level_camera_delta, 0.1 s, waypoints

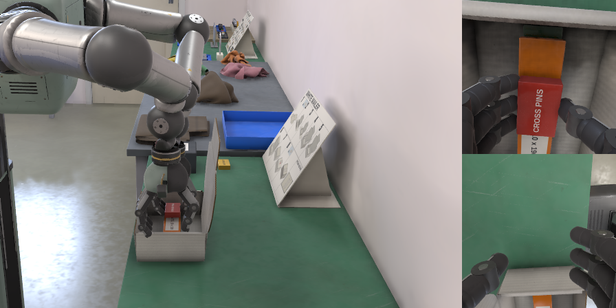R -115 590 1143, 1 100 0, -100 1 -8, 61, tips 0 -40 144, 23 38 146, 0 39 147, -23 38 146. L -129 691 1446, -1 100 0, 100 1 6, 34, tips 0 26 144, 23 -26 146, 0 -26 146, -23 -26 146. Base. Camera 758, 1 35 94, 100 -4 0

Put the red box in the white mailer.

R500500500500501501501t500499500i500500500m500500500r500501500 L499505500500501500485t500475489i500515496m500515496r500514496 B501499501
